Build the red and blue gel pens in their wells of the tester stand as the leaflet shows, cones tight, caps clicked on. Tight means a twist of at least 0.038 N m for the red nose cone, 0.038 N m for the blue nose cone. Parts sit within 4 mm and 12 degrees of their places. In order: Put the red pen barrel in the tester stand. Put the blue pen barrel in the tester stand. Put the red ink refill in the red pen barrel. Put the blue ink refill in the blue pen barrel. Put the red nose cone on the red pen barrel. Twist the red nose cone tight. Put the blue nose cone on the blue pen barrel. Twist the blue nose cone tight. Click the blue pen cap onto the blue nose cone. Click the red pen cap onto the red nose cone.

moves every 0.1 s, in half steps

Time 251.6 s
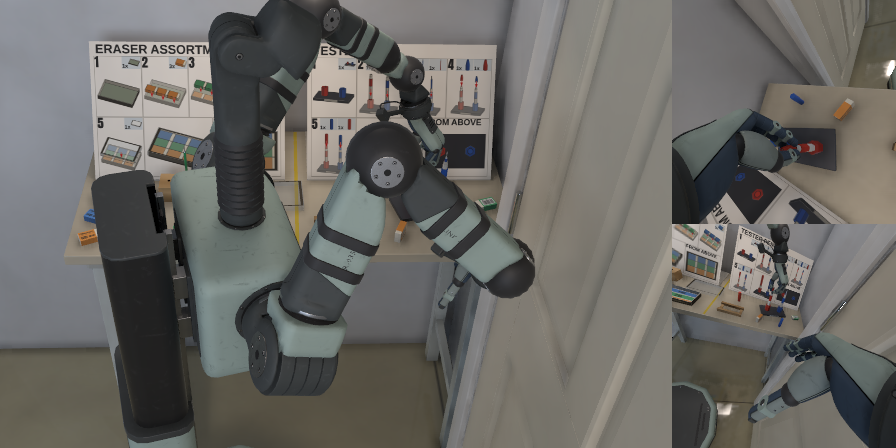C542 R554733479460591514540504591080t513490603i518589604m503589605r489590602e518647445 L551759592477596515418472550003t513469604i520455605m505452605r492464548e495662567

L496498496500616500500t499493498m500503499
L496500496500612500500t499492498i499503499
L496498496500596500500m500504499r500500499
L496498499500574500500t499491497
L497498497500542500500i499504498
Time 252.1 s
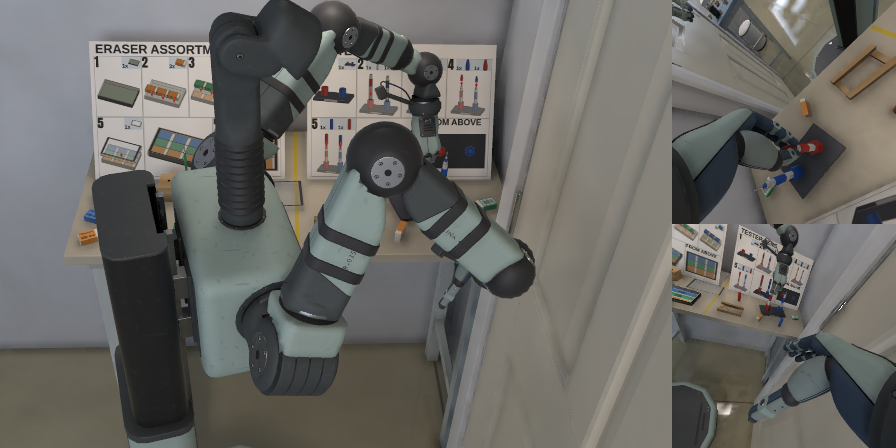C542 R554733479460591514540504591080t513490603i518589604m503589605r489590602e518647445 L550759593496596527485472595002t513468605i520455605m505452605r492464548e503670568

Lm500504498r500500499
Lt499492497
L499498499
Lt499494498i499502499m500503499
L499498499500496500500t500498500i500501500m500501500
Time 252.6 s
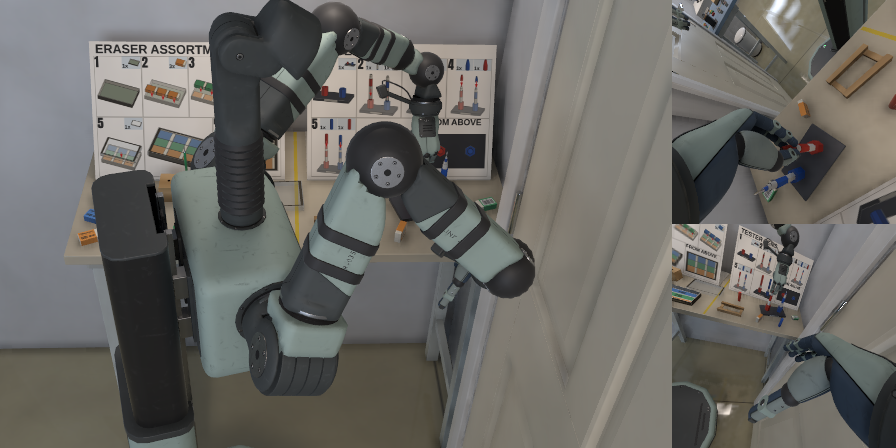C542 R554733479460591514540504592080t513490603i518589604m503589605r489590602e518647445 L550759593497596527487473595003t513468604i520455605m505452605r492464547e504670568

L497498497500492500500t500501500i500499500m500499500
L497498497501490501500
L497500497501486501500i500499500m500499500
L500500497500466500500t500501500i500499500m500499500
L500498497500440500500t500503500i500497500m500496500
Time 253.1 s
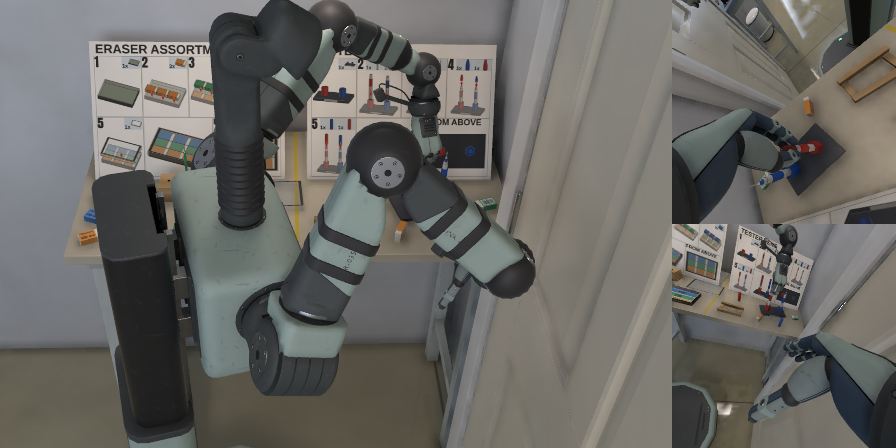C542 R554733479460591514540504592080t513490603i518589604m503589605r489590602e518647445 L550759593490596526467472590007t513471605i520453605m505450605r492464547e503669569

L501498499500414500500t500504500i500495500m500494500
L501498499500394500500m500496500r500500501
L501498499501386499500i500497500m500499500r500501504
L500498500501384499500m500502500r500502505
L500496500500384500500i500499500r500502505
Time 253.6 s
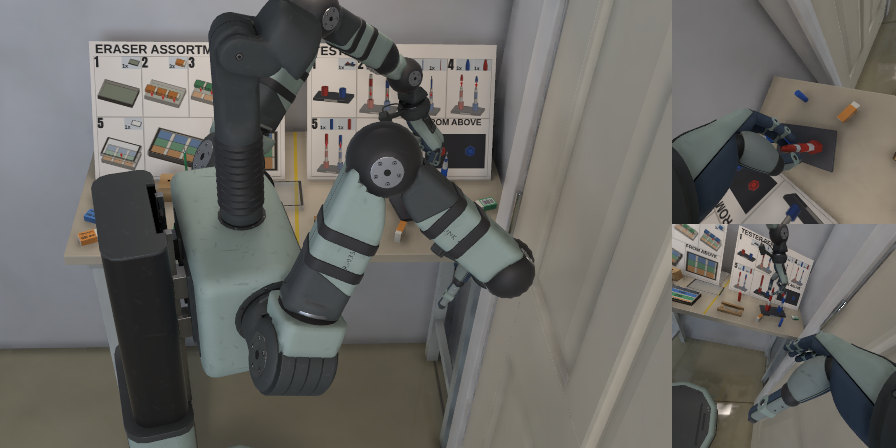C542 R554733479460591514540504592080t513490603i518589604m503589605r489590602e518647445 L550759592473596506406472521014t513474605i520448605m505447605r492466551e495662567

L500496500500384500500r500501504
L499498501501384499500m501500500r500500503
L499498501501384499500
L497498500500382500500r500500501
L497496500500382500500
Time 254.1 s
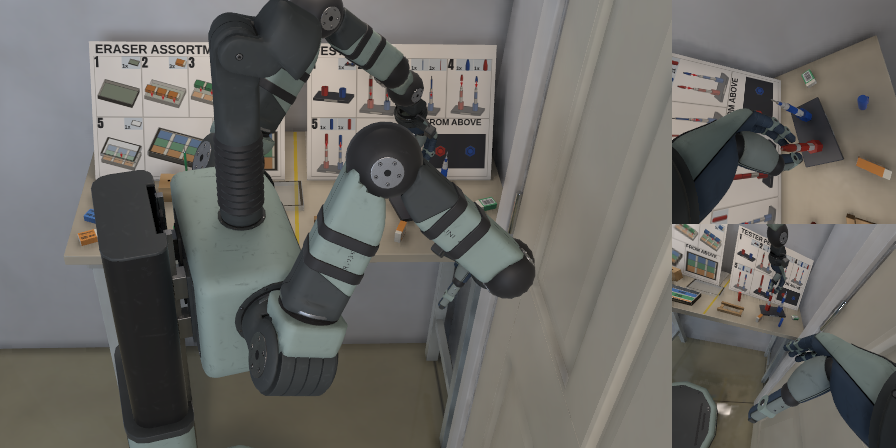C542 R554733479460591514540504592080t513490603i518589604m503589605r489590602e518647445 L551759592482596479438472427014t513474605i520448605m506447605r492466555e496657559

L494498500500384500500
L494498500500384500500
L494498500501382499500
L493500498501382499500
L494500497500382500500
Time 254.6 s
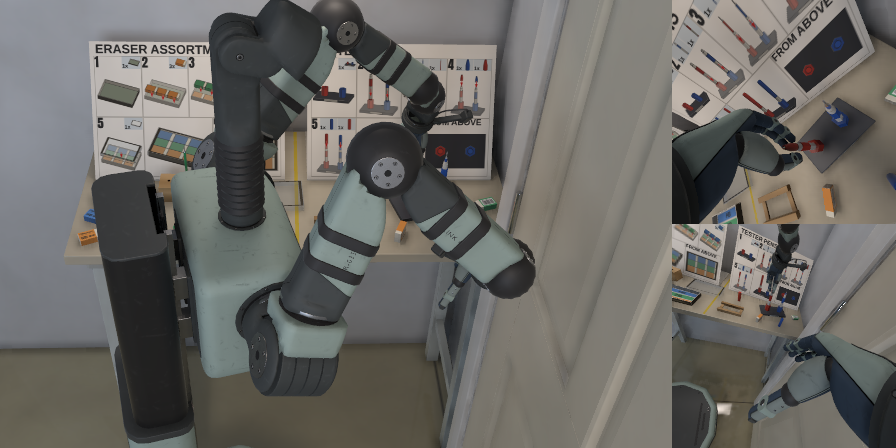C542 R554733479460591514540504592080t513490603i518589604m503589605r489590602e518647445 L550759593511596475536472411014t513474605i520448605m506447605r492466555e504660554

L494500497500384500500
L497498497500384500500
L499498496500384500500
L497500494500384500500
L497500494500386500500
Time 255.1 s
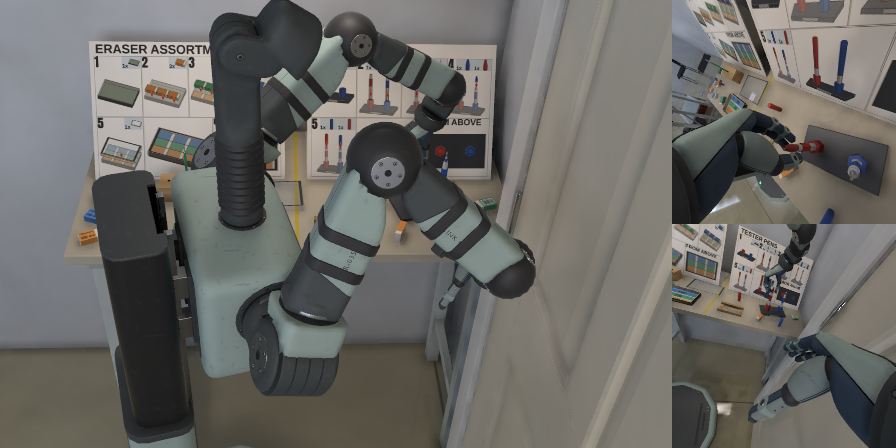C542 R554733479460591514540504591080t513490603i518589604m503589605r489590602e518647445 L550759593528596498596472491014t513474605i520448605m506447605r492466555e511670559

L497500494500404500500
L497500497500426500500
L497498497500458500500
hold
hold
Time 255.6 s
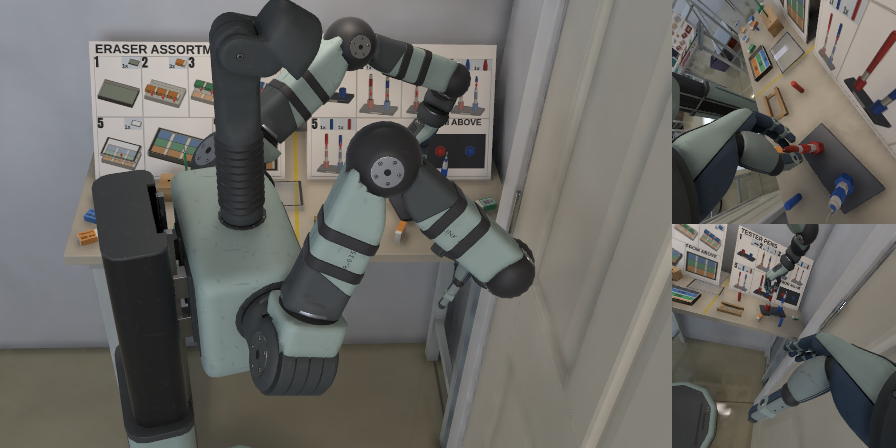C542 R554733479460591514540504592080t513490603i518589604m503589605r489590602e518647445 L550759593526596510590472534014t513474605i520448605m506447605r492466555e511675565

hold
L499498499500500500500
hold
hold
L499500499501504499500t500496500i500503500m500503500
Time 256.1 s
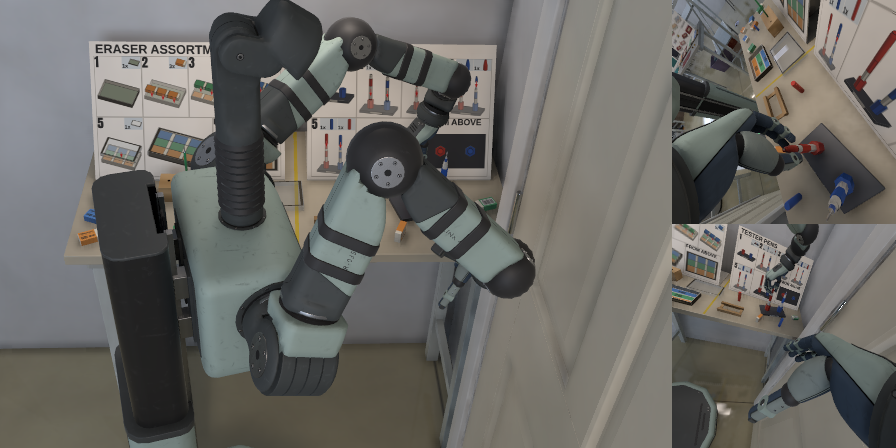C542 R554733479460591514540504592080t513490603i518589604m503589605r489590602e518647445 L550759593526596510590473534014t513474605i520448605m506447605r492466555e511675565

L499500499501508499500t500495500i500504500m500505500
L499498499500510500500t500495500i500505500
L497496500500514500500t500495500i500505500m500505500
L497498500500534500500t499500500i500505500m500501500
L497498500500560500500t500495498i499501499m499502499
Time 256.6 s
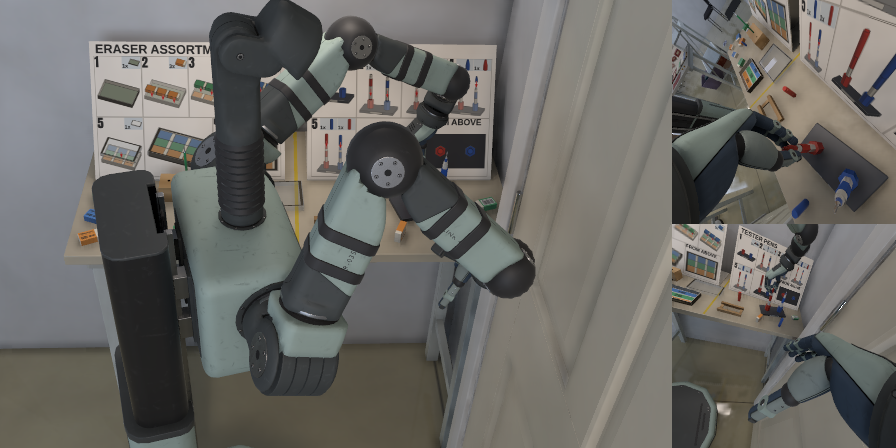C542 R554733479460591514540504592080t513490603i518589604m503589605r489590602e518647445 L550759593527596504595472514006t513471605i521453606m506452606r492466555e511674564

L499498501501586501500t501490496i499502498m499503498r500500498
L500498503501606499500t501489496
L499498501500614500500i499504499m500503499r500500497
L499498501500614500500m500503499
L500498500500616500500r500500498
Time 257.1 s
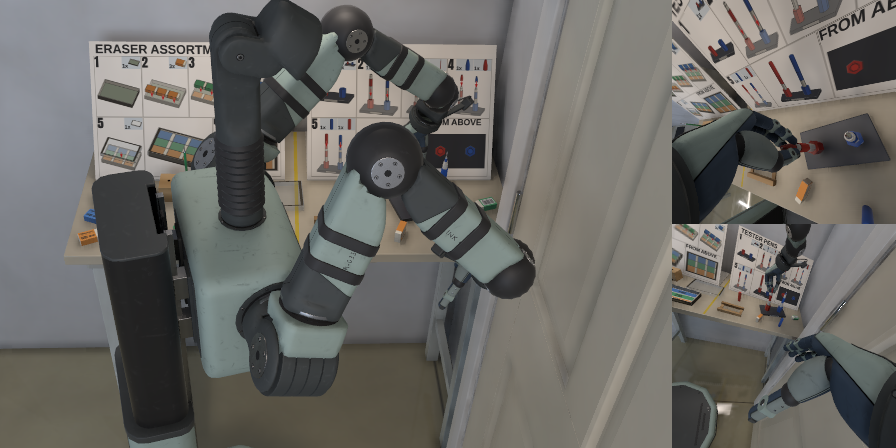C542 R554733479460591514540504592080t513490603i518589604m503589605r489590602e518647445 L551759593518596479563473428003t514468604i520452606m505453605r492466552e509665556

L501498499500616500500r500500498
L501498499500616500500
L501498499500614500500r500500498
L503498497500614500500
L501498496500616500500
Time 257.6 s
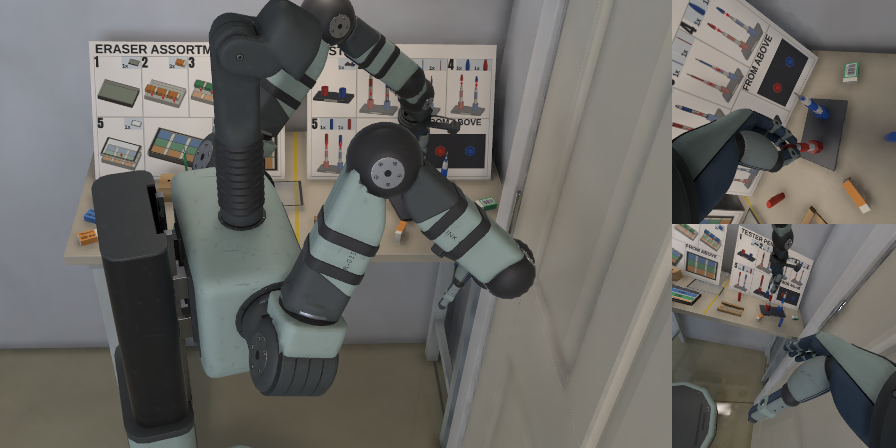C542 R554733479460591514540504592080t513490603i518589604m503589605r489590602e518647445 L551759593490596474466473410003t514468604i520452606m505453605r492466549e501658555

L501500496500616500500t499493498i499505498r500499498
L501500496500616500500
L500500497500616500500
L500498497500616500500t499495498i499502499m500501499r500499500
L500498494500616500500
